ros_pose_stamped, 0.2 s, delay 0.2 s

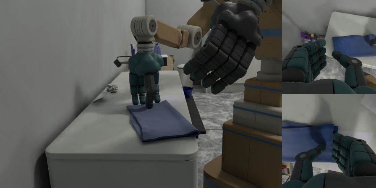R 688 -141 32, -1 1 -100, -49 -87 0, 23, tips 0 -26 180, 43 23 183, 14 23 183, -14 23 183, -43 23 183. L 785 179 180, 52 -30 -80, -52 -86 -2, 19, tips 0 24 180, 43 -21 183, 14 -21 183, -14 -21 183, -43 -21 183. Camera 1286 562 292, -61 -75 -25, -77 64 -4
right_pose: {position: {x: 0.6880, y: -0.1415, z: 0.0317}, orientation: {x: -0.968, y: 0.252, z: 0.005, w: 0.003}}
right_gripper: {position: 0.0228}
right_thumb: {thumb_x: 0.0000, thumb_y: -0.0257, thumb_z: 0.1801}
right_index: {index_x: 0.0427, index_y: 0.0229, index_z: 0.1834}
right_middle: {middle_x: 0.0142, middle_y: 0.0229, middle_z: 0.1834}
right_ring: {ring_x: -0.0142, ring_y: 0.0229, ring_z: 0.1834}
right_little: {little_x: -0.0427, little_y: 0.0229, little_z: 0.1834}
left_pose: {position: {x: 0.7850, y: 0.1792, z: 0.1804}, orientation: {x: 0.912, y: -0.257, z: 0.309, w: 0.079}}
left_gripper: {position: 0.0195}
left_thumb: {thumb_x: 0.0000, thumb_y: 0.0240, thumb_z: 0.1804}
left_index: {index_x: 0.0427, index_y: -0.0212, index_z: 0.1832}
left_middle: {middle_x: 0.0142, middle_y: -0.0212, middle_z: 0.1832}
left_ring: {ring_x: -0.0142, ring_y: -0.0212, ring_z: 0.1832}
left_little: {little_x: -0.0427, little_y: -0.0212, little_z: 0.1832}

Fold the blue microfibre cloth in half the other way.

right_pose: {position: {x: 0.6879, y: -0.1421, z: 0.0260}, orientation: {x: -0.968, y: 0.252, z: 0.004, w: 0.003}}
right_gripper: {position: 0.0210}
right_thumb: {thumb_x: 0.0000, thumb_y: -0.0236, thumb_z: 0.1799}
right_index: {index_x: 0.0427, index_y: 0.0204, index_z: 0.1833}
right_middle: {middle_x: 0.0142, middle_y: 0.0204, middle_z: 0.1833}
right_ring: {ring_x: -0.0142, ring_y: 0.0204, ring_z: 0.1833}
right_little: {little_x: -0.0427, little_y: 0.0204, little_z: 0.1833}
left_pose: {position: {x: 0.7845, y: 0.1793, z: 0.1806}, orientation: {x: 0.912, y: -0.258, z: 0.309, w: 0.079}}
left_thumb: {thumb_x: 0.0000, thumb_y: 0.0242, thumb_z: 0.1802}
left_index: {index_x: 0.0427, index_y: -0.0213, index_z: 0.1832}
left_middle: {middle_x: 0.0142, middle_y: -0.0213, middle_z: 0.1832}
left_ring: {ring_x: -0.0142, ring_y: -0.0217, ring_z: 0.1831}
left_little: {little_x: -0.0427, little_y: -0.0213, little_z: 0.1832}
